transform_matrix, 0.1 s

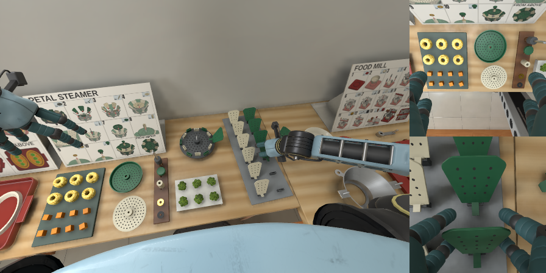R 399 -316 46, 43 -2 -90, 3 -100 3, 48, tips 18 -32 131, 19 32 131, -19 32 131, -19 -32 131. L 368 322 322, 0 0 -100, 0 -100 0, 112, tips 19 66 131, 19 -66 131, -19 -66 131, -19 66 131. Base. Head -9 57. Camera 121 -11 640, 53 -8 -84, -15 -99 0
right matrix: 0.901 0.025 0.432 0.399 0.035 -0.999 -0.016 -0.316 0.431 0.029 -0.902 0.046; gripper: 0.048; thumb: 0.018 -0.032 0.131; index: 0.019 0.032 0.131; middle: -0.019 0.032 0.131; ring: -0.019 -0.032 0.131
left matrix: 1.000 0.000 -0.002 0.368 0.000 -1.000 0.000 0.322 -0.002 0.000 -1.000 0.322; gripper: 0.112; thumb: 0.019 0.066 0.131; index: 0.019 -0.066 0.131; middle: -0.019 -0.066 0.131; ring: -0.019 0.066 0.131
base: 0.000 0.000 0.000
head: -0.152 0.998

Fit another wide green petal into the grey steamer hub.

right matrix: 0.895 0.039 0.444 0.398 0.036 -0.999 0.015 -0.315 0.444 0.003 -0.896 0.047
left matrix: 1.000 0.000 -0.002 0.368 0.000 -1.000 0.001 0.322 -0.002 -0.001 -1.000 0.322
head: -0.150 0.998
